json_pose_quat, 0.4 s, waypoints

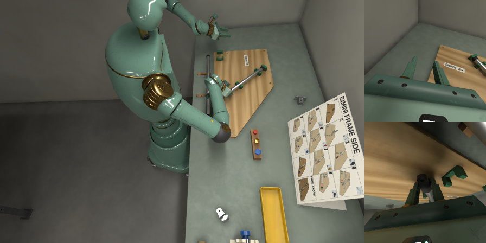R 427 -54 20, 51 24 -83, -41 91 1, 29. L 536 321 131, 89 5 -45, -1 -99 -13, 41. Base. Camera 133 -798 1026, -1 53 -85, 97 -20 -14
{"right": {"position": [0.427, -0.054, 0.020], "rotation": [0.286, -0.201, 0.935, 0.064], "gripper": 0.029}, "left": {"position": [0.536, 0.321, 0.131], "rotation": [0.052, -0.851, 0.038, -0.522], "gripper": 0.041}, "base": [0.000, 0.000, 0.000]}

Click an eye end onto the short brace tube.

{"right": {"position": [0.441, -0.047, 0.021], "gripper": 0.019}}
